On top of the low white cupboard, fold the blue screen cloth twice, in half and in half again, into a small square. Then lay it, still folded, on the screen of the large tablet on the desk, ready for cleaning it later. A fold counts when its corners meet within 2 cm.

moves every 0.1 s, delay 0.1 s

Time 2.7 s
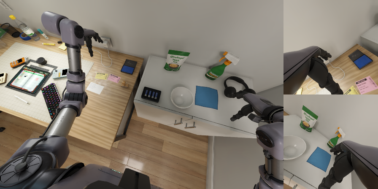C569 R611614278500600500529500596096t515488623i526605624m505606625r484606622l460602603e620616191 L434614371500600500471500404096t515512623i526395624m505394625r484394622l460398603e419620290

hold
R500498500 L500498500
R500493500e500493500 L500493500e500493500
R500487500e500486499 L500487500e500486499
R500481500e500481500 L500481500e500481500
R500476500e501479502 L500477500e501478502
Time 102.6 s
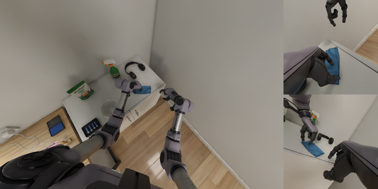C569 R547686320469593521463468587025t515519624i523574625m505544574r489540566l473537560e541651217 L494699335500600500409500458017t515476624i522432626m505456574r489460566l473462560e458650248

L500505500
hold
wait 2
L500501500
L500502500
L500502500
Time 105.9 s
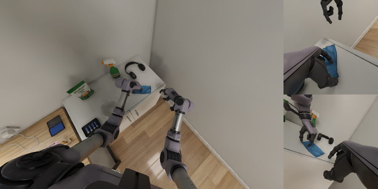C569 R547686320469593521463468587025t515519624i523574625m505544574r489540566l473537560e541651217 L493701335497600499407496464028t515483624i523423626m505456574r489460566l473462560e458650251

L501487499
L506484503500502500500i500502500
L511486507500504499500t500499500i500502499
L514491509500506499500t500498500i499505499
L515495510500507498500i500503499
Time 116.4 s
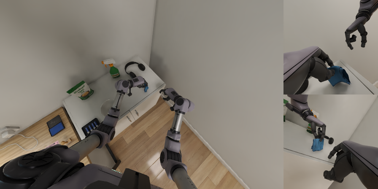C569 R547686320469593520463468587025t515519624i523574625m505544574r489540566l473537560e541651217 L511686342549586513427548451000t515459623i521446624m505455563r488457556l472460551e452652247

L486507503500497496500
L480505505500499496500
L478503505499500496500
L478503504499500495500
L477503505499500496500
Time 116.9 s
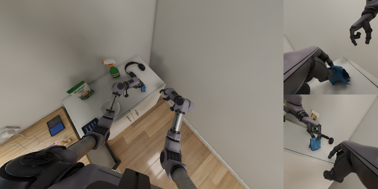C569 R547686320469593521463468587025t515519624i523574625m505544574r489540566l473537560e541651217 L501688344555582514433553448000t515459623i521446624m505455563r488457556l472460551e441652248

L477506505499500497500
L478508505500500497500
L480510504500500498500
L482512503
L485513503500500501500
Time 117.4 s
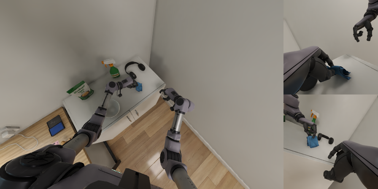C569 R547686320469593521463468587025t515519624i523574625m505544574r489540566l473537560e541651217 L490693346558580513435555448000t515459623i521446624m505455563r488457556l472460551e430650252

L487514503500500502500
L490513502501500503500
L492511501501500504500
L494507501500500504500
L497504501500500503500
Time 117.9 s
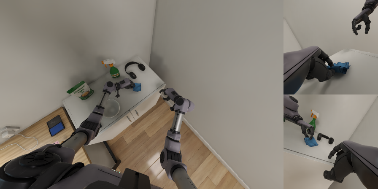C569 R547686320469593521463468587025t515519624i523574625m505544574r489540566l473537560e541651217 L484699347554583514432552448000t515459623i521446624m505455563r488457556l472460551e428649254

hold
L500501500
hold
hold
L499499500
L499498500t501498500i500502500m500500502r500501502l500501502
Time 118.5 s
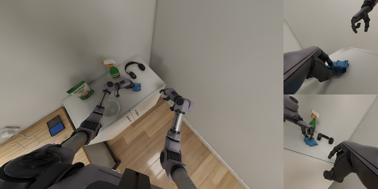C569 R547686320469593521463468587025t515519624i523574625m505544574r489540566l473537560e541651217 L484700347553584514432551448000t515459623i521446624m505455563r488457556l472460551e428649254

L499497500t500506501i500495501m500501507r500501505l501502505
L499497500t500508502i500494502m500501509r500502509l500501506
L498497500t500512501i501490501m500500506r500502508l500500506
L498496500t500505501i500497501m500500505r500501505l500501505
L498497500t500505500i500496500r500500502
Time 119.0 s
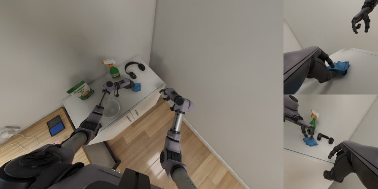C569 R547686320469593521463468587025t515519624i523574625m505544574r489540566l473537560e541651217 L483698347553584514432551448007t515469624i522438625m505456572r489460565l473461558e427649253

L498498501t500501500i500499500r500500501
L498498501t500505500i500495500
Lt500507500i501493500
Lt500510500i501490500
hold
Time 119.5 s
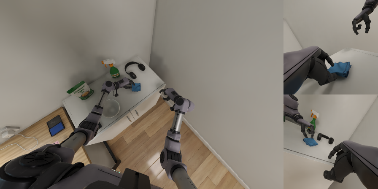C569 R547686320469593521463468587025t515519624i523574625m505544574r489540566l473537560e541651217 L482697348553584514432551448016t515475624i522432625m505457574r489460566l473462560e427649253

hold
Li500499500
L500499500
L501493499
L502487498
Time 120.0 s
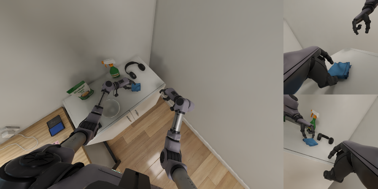C569 R547686320469593521463468587025t515519624i523574625m505544574r489540566l473537560e541651217 L482696347553584514432551448024t515481624i523426625m505457574r489460566l473462560e427649253

L508490496
L515496494
L517502494
L514505496
L508506497
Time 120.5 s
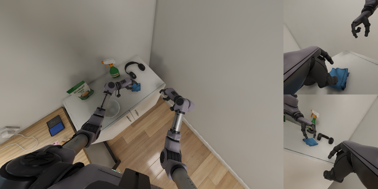C569 R547686320469593521463468587025t515519624i523574625m505544574r489540566l473537560e541651217 L489694345553584514432551448024t515481624i523426625m505457574r489460566l473462560e431651250

L502506499
L498506499
L496504500
L494502499
L493501499
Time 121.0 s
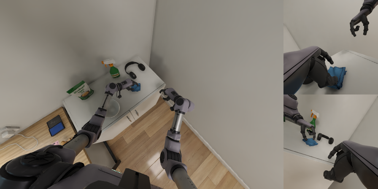C569 R547686320469593521463468587025t515519624i523574625m505544574r489540566l473537560e541651217 L488697344553584514432552448024t515481624i523426625m505457574r489460566l473462560e431651250

L493501499
L494501500
L495500500
L495500499
hold
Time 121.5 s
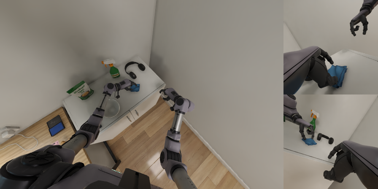C569 R547686320469593521463468587025t515519624i523574625m505544574r489540566l473537560e541651217 L485697344553584514432551448024t515481624i523426625m505457574r489460566l473462560e428651249

L498500500
hold
hold
L500501500
L500503500
L500503500
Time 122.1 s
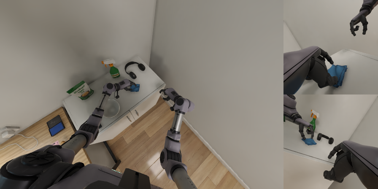C569 R547686320469593521463468587025t515519624i523574625m505544574r489540566l473537560e541651217 L484697344553584514432551448024t515481624i523426625m505457574r489460566l473462560e428651250

L500502500
hold
hold
L500498500
L500495500
L501490500
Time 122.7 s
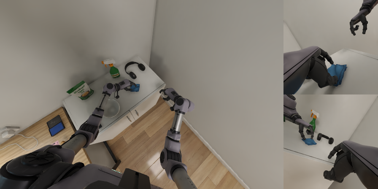C569 R547686320469593521463468587025t515519624i523574625m505544574r489540566l473537560e541651217 L484697344553584514432551448024t515480624i523426625m505457574r489460566l473462560e427651250

L502488501
L501492501
hold
hold
L500500500
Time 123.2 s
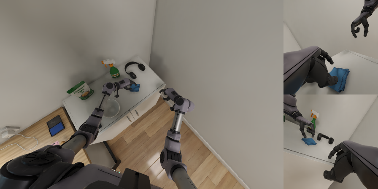C569 R547686320469593521463468587025t515519624i523574625m505544574r489540566l473537560e541651217 L485694344553584514432551448024t515481624i523426625m505457574r489460566l473462560e427651249

L502500499
L509501495
L516503491
L515506491
L509507495
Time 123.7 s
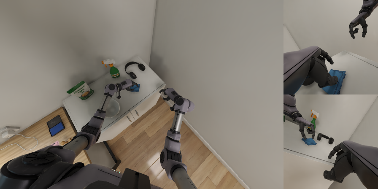C569 R547686320469593520463468587025t515519624i523574625m505544574r489540566l473537560e541651217 L490695341553584514432551448024t515481624i523426625m505457574r489460566l473462560e431652246

L503506499
L499504500
L496502500
L495501500
L494501500
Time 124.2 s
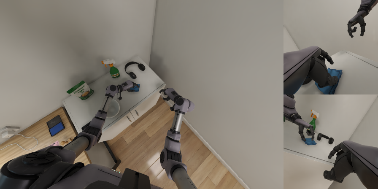C569 R547686320469593521463468587025t515519624i523574625m505544574r489540566l473537560e541651217 L489697341553584514432551448024t515481624i523426625m505457574r489460566l473462560e431652246

L495500500
L496499500
L498496500
L499491502
L499487503500501501500t500498500i500501500
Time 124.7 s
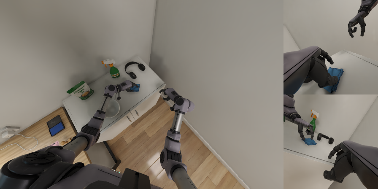C569 R547686320469593521463468587025t515519624i523574625m505544574r489540566l473537560e541651217 L487695341553584514432551448024t515481624i523426625m505457574r489460566l473462560e429652246

L499490504500505506500t500495500i500504500
L499495505500509511500
L500498506500511514500t500496500i500504500
L500498505500511515500t500496500i500504500
L499498504499511514500i500504500
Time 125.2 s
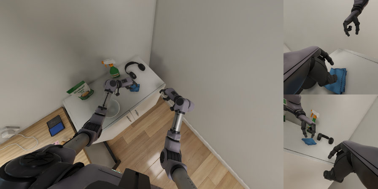C569 R547686320469593521463468587025t515519624i523574625m505544574r489540566l473537560e541651217 L486692343534594506414534462015t515474624i522432625m505457574r489460566l473462560e434650253

L499499504499512514500t500497499i500503499r500500499l500500499
L499499505500512515500t500501500i500501500r500500501l500500499
L500498505500511515500t500499500i500501500r500500501
L501499504499511514500t501495499i500505499m500500499r500500499l500500499
L500499504499511514500t501491498i499509498m500500497r500500497l500500497
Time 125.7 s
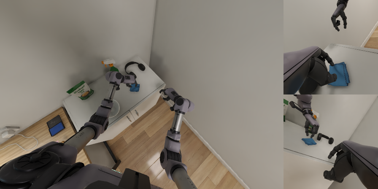C569 R547686320469593521463468587025t515519624i523574625m505544574r489540566l473537560e541651217 L485692345512599501403512480011t515472624i522435625m505457574r489460566l473462559e444646264

L500498503500509511500t500501500i500499500m500500501r500500499l500500501
L500499502500506507500t500499500i500500501m500500501l500500501
Lt499505502i500494502r500500502l500500502
Ll500500501
hold
